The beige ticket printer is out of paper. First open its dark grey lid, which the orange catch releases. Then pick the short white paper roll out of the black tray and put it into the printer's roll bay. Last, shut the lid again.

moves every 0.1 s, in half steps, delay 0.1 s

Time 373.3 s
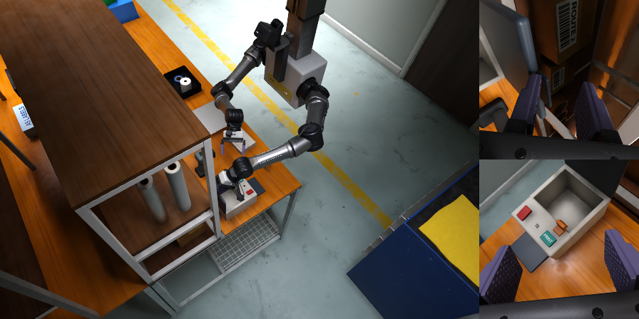C557 R497830474498564423400500503088e480836581 L475830425433571478433430478038e579788470

hold
hold
L502500499
hold
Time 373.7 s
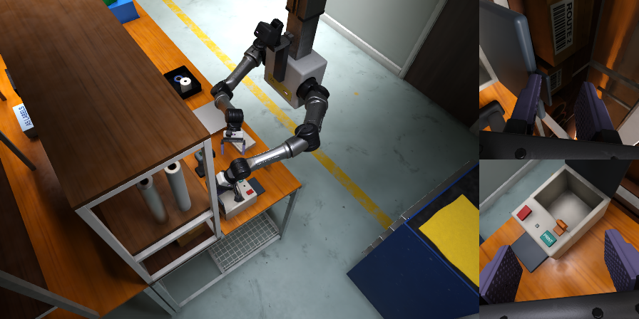C557 R497830474498564423400500503088e480836581 L474830424433571478433429478038e579789470

hold
R489500520499498498500 L514492511
R479500545497496499500 L533482520501500497540
R467502572496494500500 L557474524501502493540e562470496
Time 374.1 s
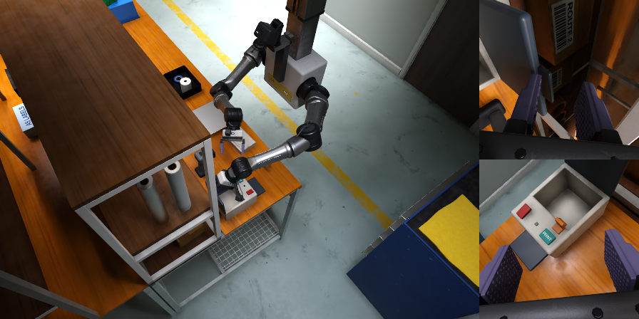C557 R494830478499563423400501502088e477838585 L478828426433571478432430478038e583786470

R460502589496492500500 L576474522499504489540e576474494
R455504598496492500500 L590478509497506488540e587482493
R454502601495492498500 L599484496495508489540
R452502601497492497500 L604490487494510487540
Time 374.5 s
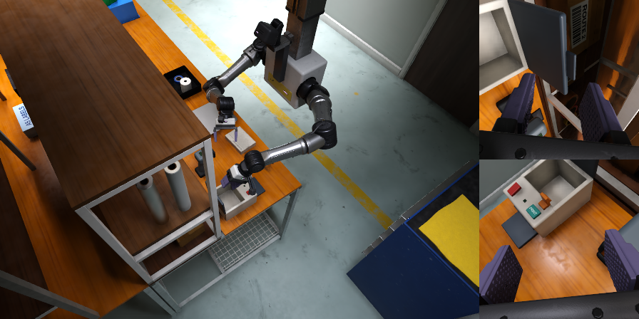C557 R485830499503560420400501496088e465846602 L496823429438575478427435482058e601782468

R452502601497492499500 L605490485494510487536
R452502601496492500500e466532595 L605488485494510487500
R452502601495492498500 L603488485494510487500
R455502602495492498500 L603488485495512485500
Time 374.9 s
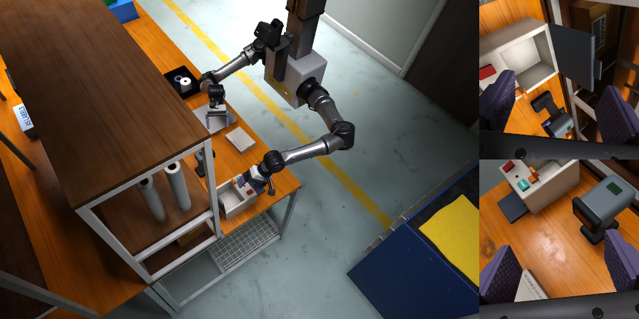C557 R475831520508557418400502491088e457853623 L518821426443580479420441490094e619784468

R455502602496492500500 L603488485493512485500e575530505
R452502601497492499500 L597490486494510487500e569536506
R452502601497492497500 L588492486495508489500
R452500601495492498500 L566492490496506491500
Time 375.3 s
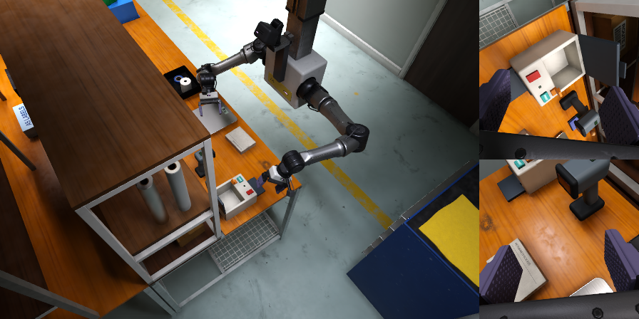C557 R466831539513555417401502486088e454855639 L537819423448583480415447498094e631789469

R452500601496492500500 L543494493497504495500
R450502602496492500500 L522498496
R452500601495492498500
R452500601495492498500
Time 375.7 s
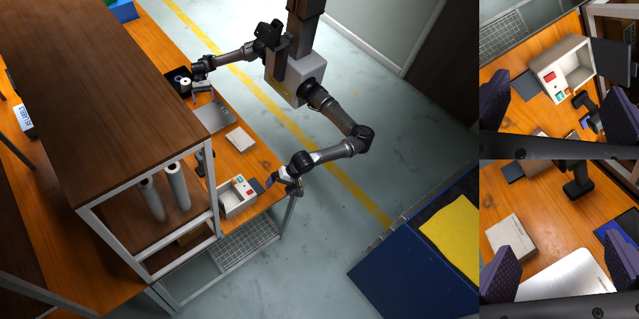C557 R455831564518551416402502480088e455856668 L545818422450584480414449501094e638793471

R452502601495492498500
R452502601495492498500e529498586
R453502603496492500500
R452502601496492500500
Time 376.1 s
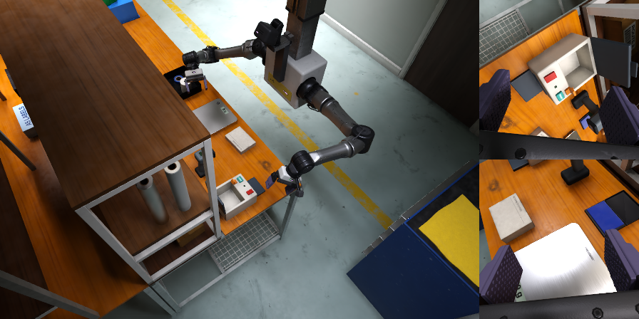C557 R446831583523548415403502475088e459856683 L545818422450584480414450501094e638793471

R452500601495492498500
R452500601495492498500
R452502601496492500500
R452502601496492500500
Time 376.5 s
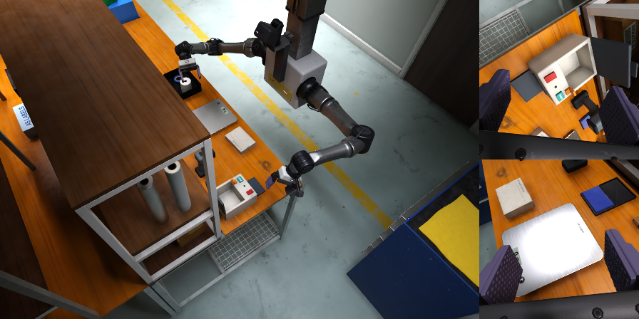C557 R435831608529544415405501469088e467852701 L545818422450584480414450501094e638793471

R452502601495492498500e520490535
R453502603497492497500e516492526
R453502603497492497500
R452506601496492500500
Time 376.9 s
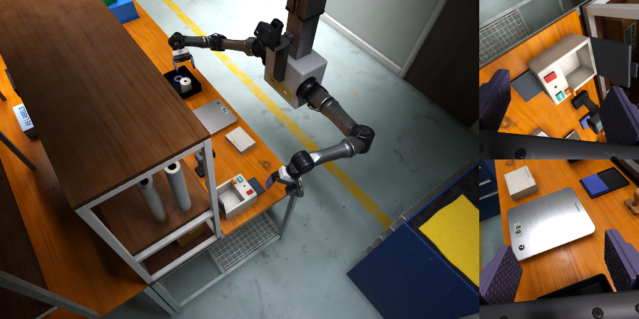C557 R425831629534540415407501463088e471850707 L545818422450584480414450501094e638793471

R453514599496492500500
R461536582496494500500
R472558559497496499500
R489576525
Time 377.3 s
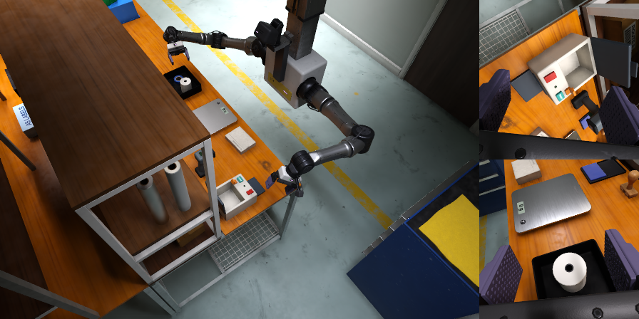C557 R417837646537538415409500459088e472848709 L544818422450584480414450501094e638793471

R500582500499498498500
R504570489
R502548490
R500524496
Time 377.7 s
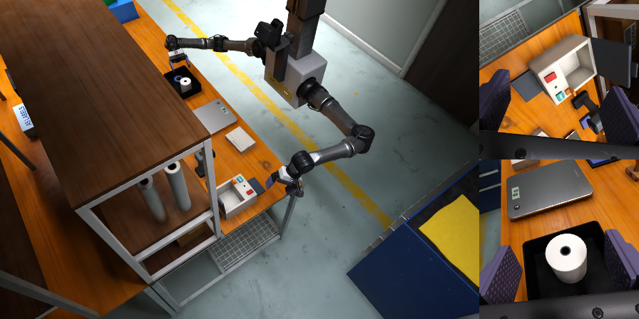C557 R417853646539536415409500458088e475855708 L545818422451584480414450501094e638793471

R500508500
hold
hold
R506514489
R510530478
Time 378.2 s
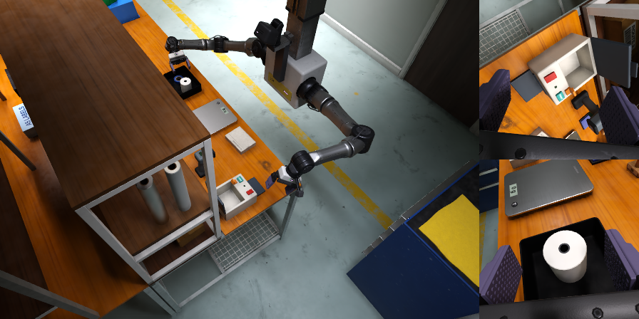C557 R417854646539537415409500458088e475856708 L545818422451584480414450501094e638793471

R516548468501500502500
R516554464
R514550469
R511542477
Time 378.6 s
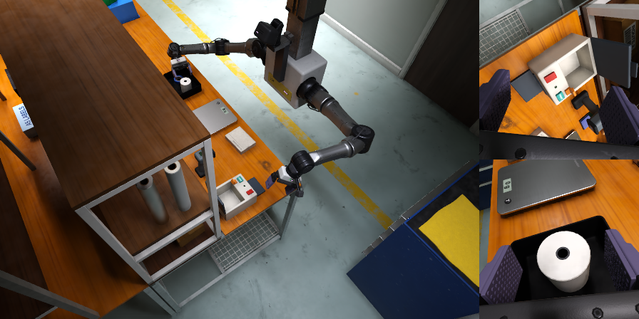C557 R420864639539537416409500458088e478862706 L545818422451585480414450501094e638793471

R508538483
R506538489500500500460
R503532492500500500460
R502526495500500500460
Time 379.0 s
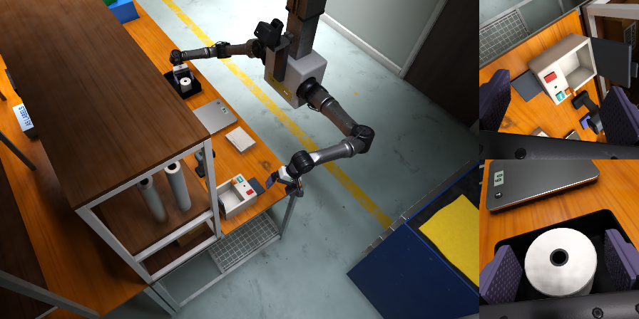C557 R422872636538537416409500458088e479866705 L545818422451585480414450501094e638793471

R501514497500500500460
R500504500500500500460
R500500500500500500460
R500500500500500500490
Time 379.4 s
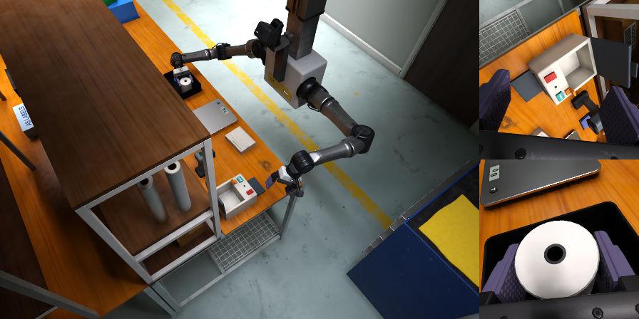C557 R422875635539537416409500458068e479866704 L545818422451584480414450501094e638793471

R500500500500500500490
R500500500500500500490
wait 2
R500478500
R500454500
R498430501
R497418499501500502500
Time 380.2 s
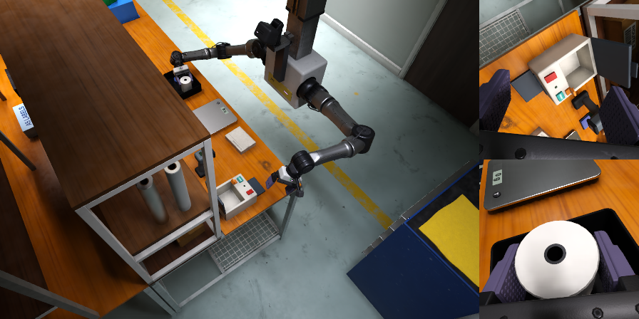C557 R422869635539538416409500458068e478863706 L545818422451585480414450501094e638793471

R501412493506500504500
R505412487511500506500
R509418476519500509500
R511422466528500513500
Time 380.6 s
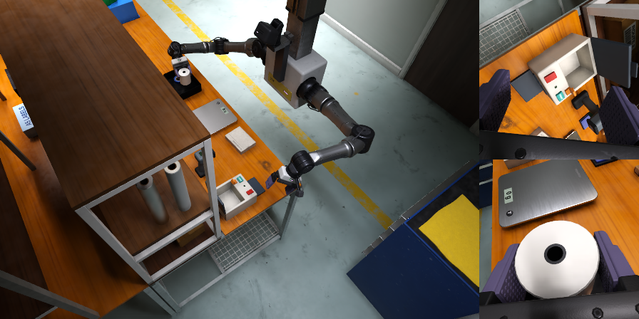C557 R423850633537544418409500458068e473854707 L545818422451585480414450501094e638793471

R513426461533500514500e459450482
R511428462533500514500
R512432464529500515500
R510436469526500514500
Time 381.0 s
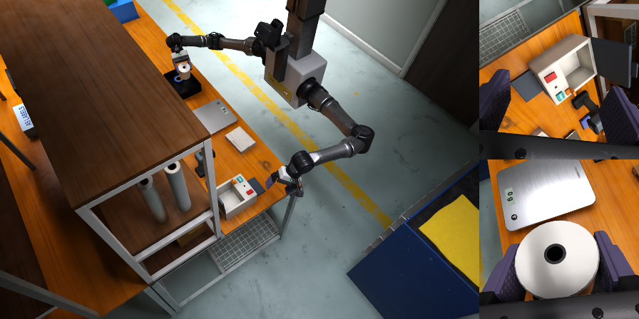C557 R425835625532566432409500458068e464843702 L545818422451585480414450501094e638793471

R507452477520500511500 L500500500
R504468485513500505500e479472479
R503486492505500502500
hold
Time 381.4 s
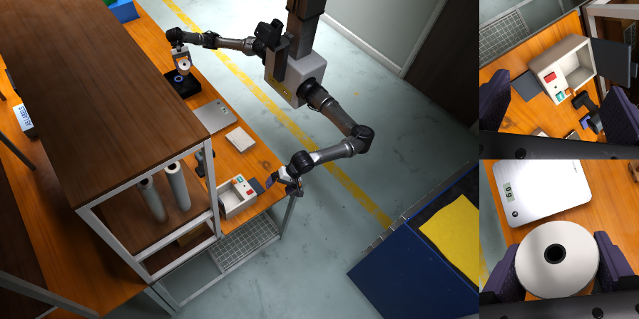C557 R427826620527577442409500458068e459838697 L545818422451585480414450501094e638793471

hold
hold
hold
B500504500
R500498500 B500512500
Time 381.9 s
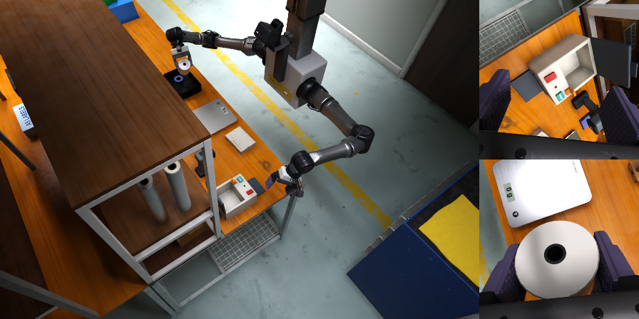C557 R427826620527576441409500458068e459838697 L545818422451584480414450501094e638793470

B500521500
B500530500
B500538500
B500545500
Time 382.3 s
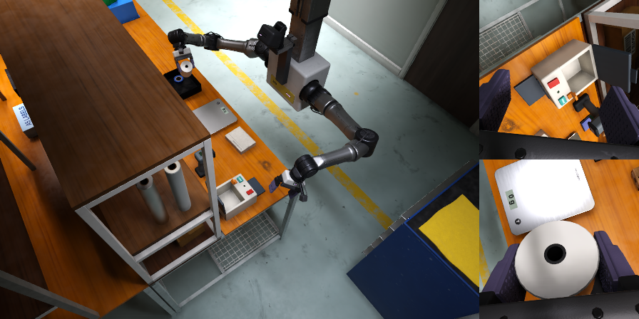C557 R432826614527576441409500458068e464838690 L549818416451584480414450501094e642793464

B500552499
B500557499
B500562500
B500566500
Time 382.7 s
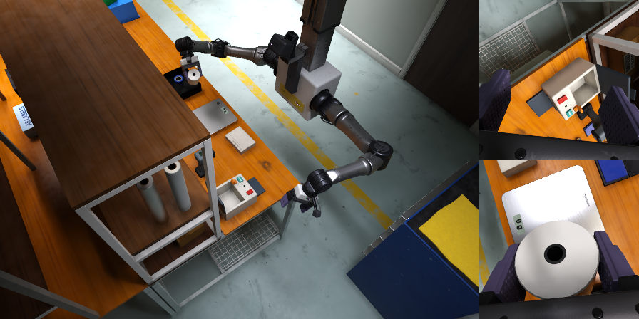C557 R444826596527576441409500458068e476838673 L561818398450584480414450501094e654793446

B500569500
B500570500
B500571500
B500571499
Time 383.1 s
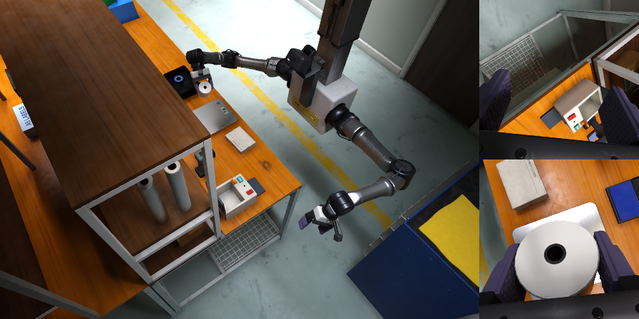C557 R463826569527576441409500458068e497838642 L580818371451584480414450501094e676793416

B500569499
B500566500
B500562500
B500558500
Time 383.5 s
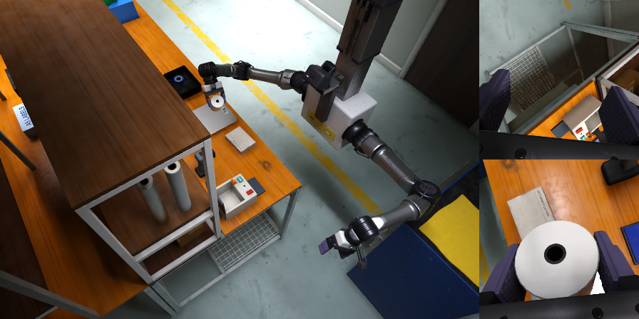C557 R480826545527576441409500458068e513838619 L597818346451585480414450501094e692793392

B500553499
B500546500
B500539500
B500531500
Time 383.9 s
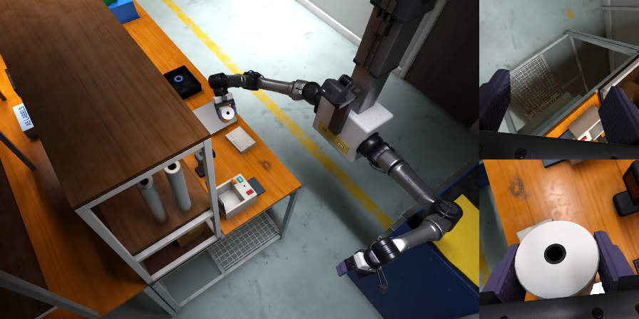C557 R492826527527576441409500458068e525838602 L609818328451585480414450501094e703793375

B500523500
B500514500
hold
hold
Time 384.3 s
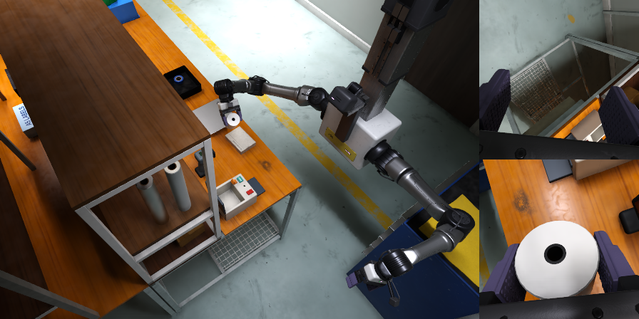C557 R497826519527576441409500458068e529838596 L614818321451585480414450502094e707793370

hold
hold
hold
R503500479505500506500
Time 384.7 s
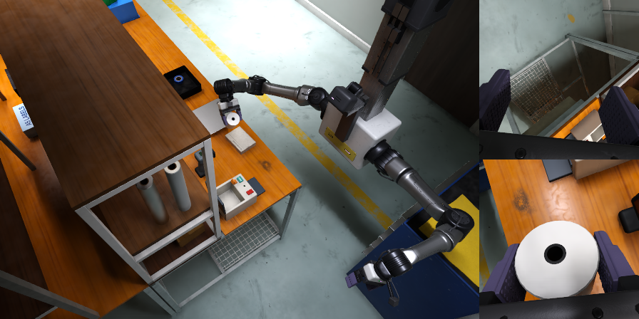C557 R497826520527576441409500458068e529838597 L613818322450585480414450501094e707793370

R506500455510500513500
R511500429514500520500e473484455
R514502410518500525500e468480440
R515502403521500528500e464472426
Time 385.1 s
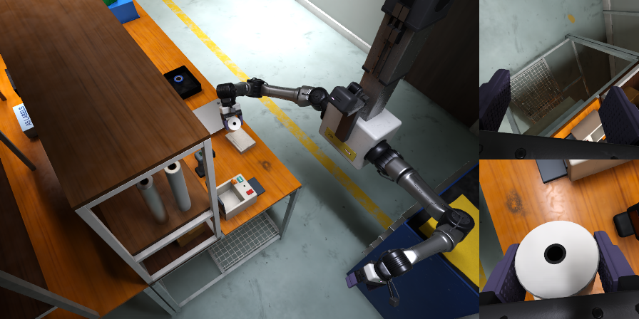C557 R499826509518584448409493458068e524836587 L614818322451585480414450501094e707793370

R515502398522500529500e465468419
R515500398520500530500e468460416
R515500398520500530500e472452410
R515500398522500529500e477444407
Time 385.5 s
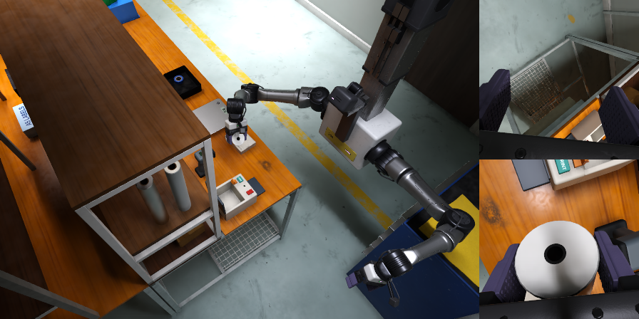C557 R502827487499593463412481456068e517827569 L614818322451585480414450501094e707793370

R514500397522500529500e483434405
R514500397522500529500e490434401
R513504399522500529500e498434395 Le500498500
R506510403525500526500e508432393
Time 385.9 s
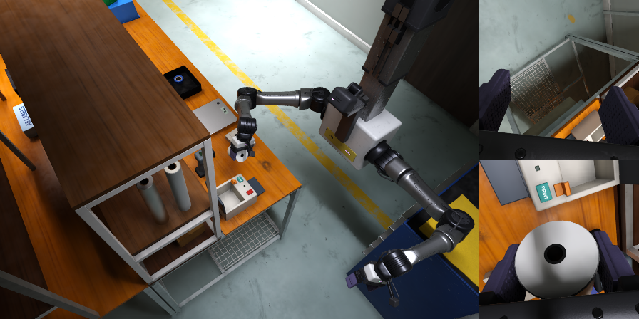C557 R505828468481595477417472452068e514817553 L614818322451585480414450501094e707793370

R495524408529500520500e516446387
R484534422531500510500e522468391
R474548435532502503500e527482400
R465558452531502497500e528490412
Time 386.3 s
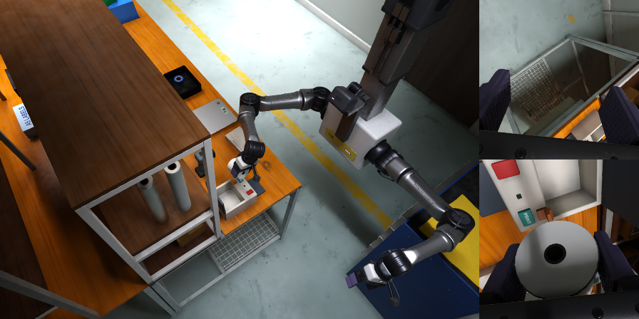C557 R504834447468595500421473445068e519806524 L614818321451585480414450501094e707793370

R459560464531502490500e531500413
R457562469529504487500
R461558474527504487500
R472546482522502490500
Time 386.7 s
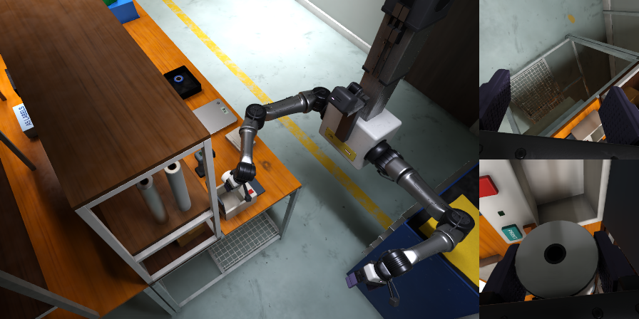C557 R495846438475594522418491443068e526808506 L613818322451585480414450501094e707793370

R480532489515502493500
R488516497507500497500
hold
hold
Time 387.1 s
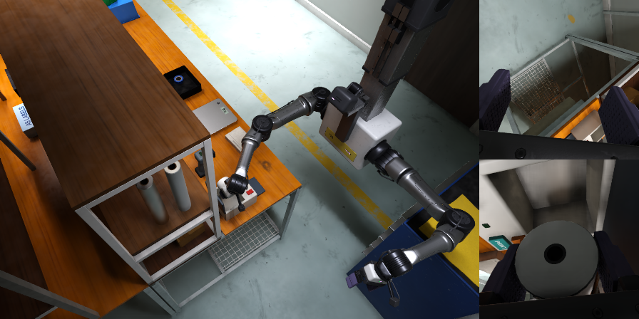C557 R492852436479593530418500443068e531810499 L614818322451585480414450501094e707793370

hold
R499520498
R500544500
R501564502503500501500
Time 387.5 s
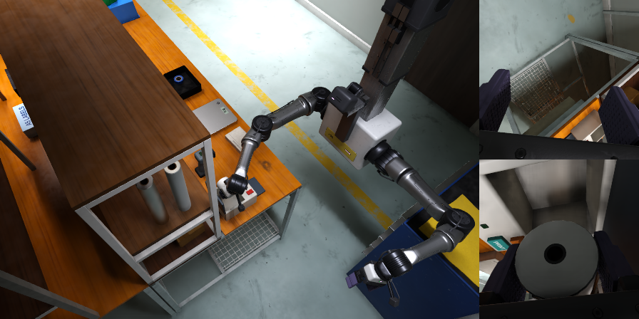C557 R492855436479593530418500443068e530813499 L614818322450584480414450501094e707793370

R500570500
R500576500
R502574499
R500562500
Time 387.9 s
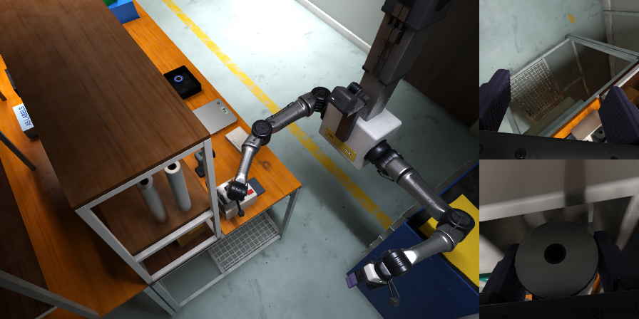C557 R492871437479593531418500443068e531822498 L614818322450585480414450501094e707793370

R498548501
R498534501
R499524498
R499512498
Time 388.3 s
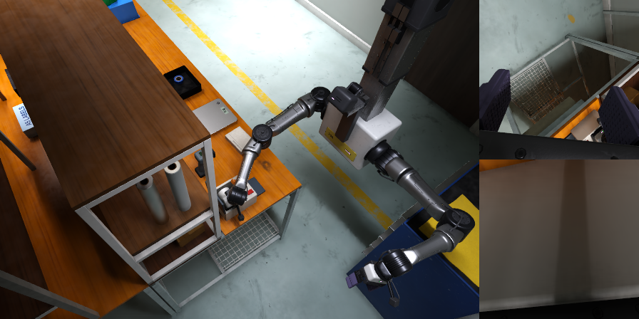C557 R492881437478593531418500443068e532826497 L614818322450585480414450501094e707793370

hold
R502502499
hold
hold
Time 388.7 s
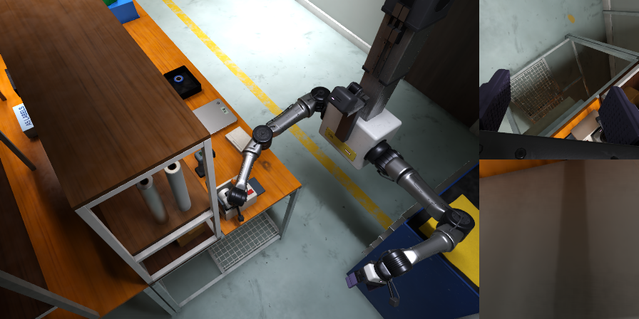C557 R492882437478593531418500443068e532826497 L613818322450584480414450501094e707793370

R500504500499500498514
R500504500499500498507
hold
hold
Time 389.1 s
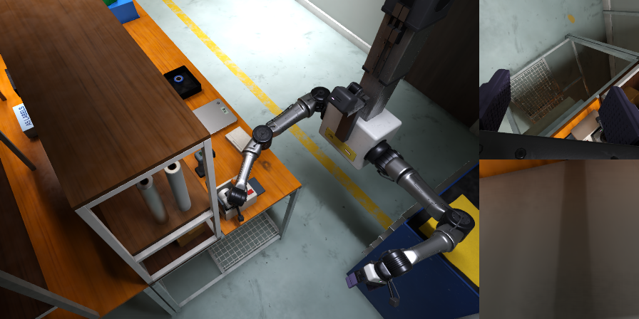C557 R492882437479593531418501443074e532826497 L614818322450584480414450501094e707793370

hold
hold
R499498498
hold
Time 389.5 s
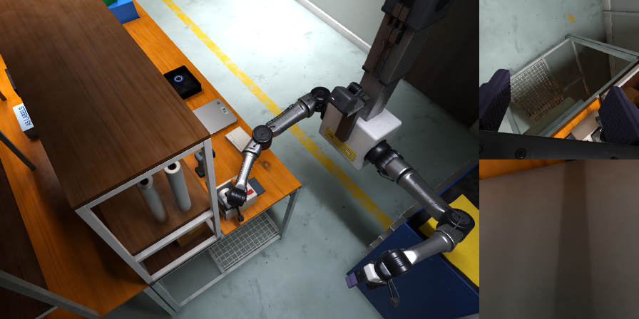C557 R492882437479593531418501443075e532827497 L614818321450584480414450501094e707793370

hold
hold
hold
R500476500
R500452500500500500460
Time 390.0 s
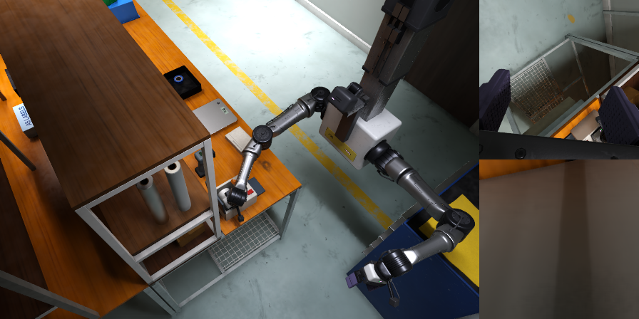C557 R492882437479593531418501443075e532826497 L614818322450584480414450501094e707793370

R500436500501500502460
R498430501500500500460
R498420501498500501460
R497414499496500502460
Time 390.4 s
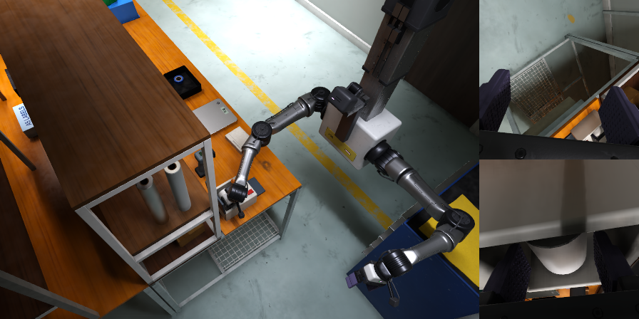C557 R492867437479593531418500443059e530817499 L614818322450584480414450501094e707793370

R496410495485498507460
R494412492474496510460
R490422493468494512464
R490430492466494513500
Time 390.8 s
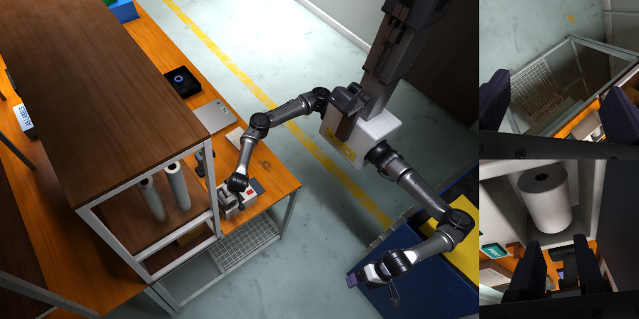C557 R491851435474594520419490442027e527809504 L614818321450584480414450501094e707793370

R491434491465494514500
R491436489464492512500
R480438485465492514500
R469442481465494516500
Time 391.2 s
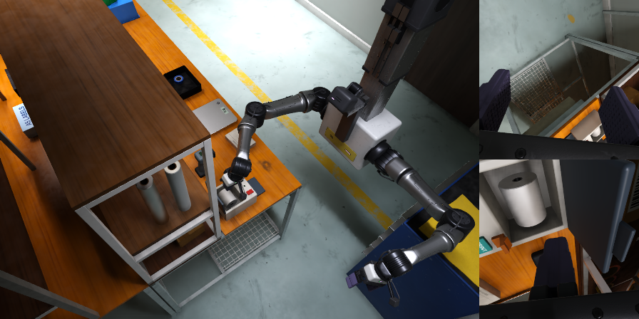C557 R488834433463593491425465444000e522802518 L614818322450584480414450501094e707793370

R454448473466496518500
R440460466471496518500
R440490466480496514500
R450522468486498509500
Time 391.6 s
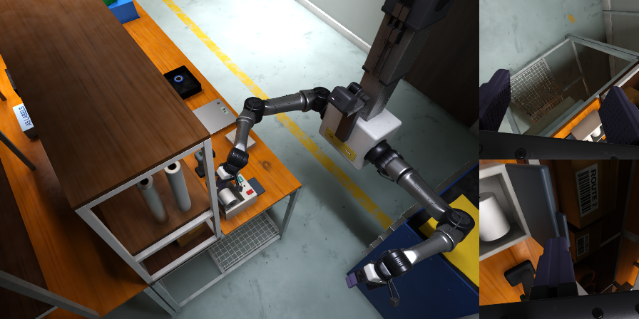C557 R478824427453583470433444452000e522802518 L614818322450584480414450501094e707793370

R461548474
R474556481
R504548505
R539534526
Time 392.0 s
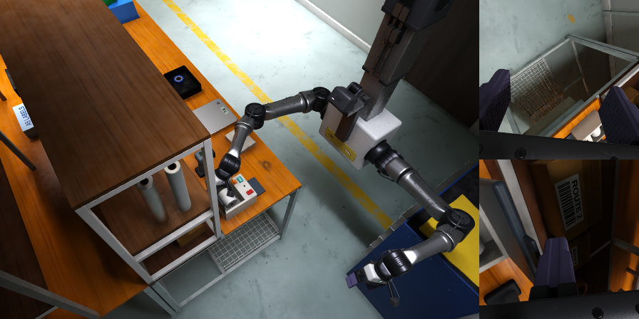C557 R471834422451580466434440454000e522808515 L614818321451585480414450501094e707793370

R554528541503500497500
R560540545506500493500
R557550542508500490500
R551558538511500486500
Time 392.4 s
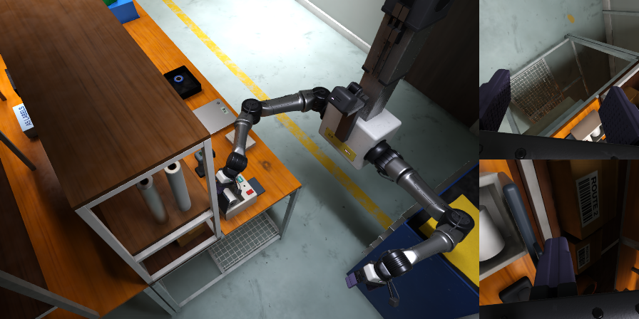C557 R482836430453581466433442454000e518809527 L613818321450584480414450501094e707793370

R545566535511500486500
R538570531510500489500
R531578525
R526574519
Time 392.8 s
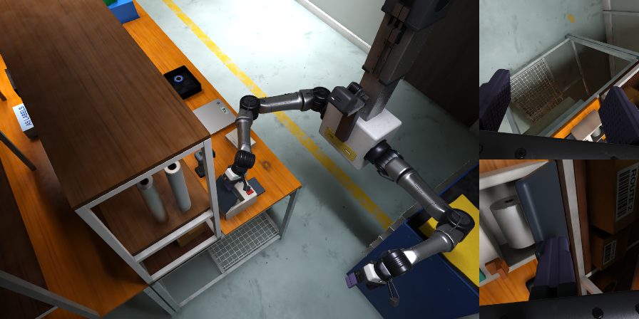C557 R492847437459587472429451450000e516814532 L613818322450584480414450501094e707793370

R523548516
R517542514501500497500
R510538508
R507530506
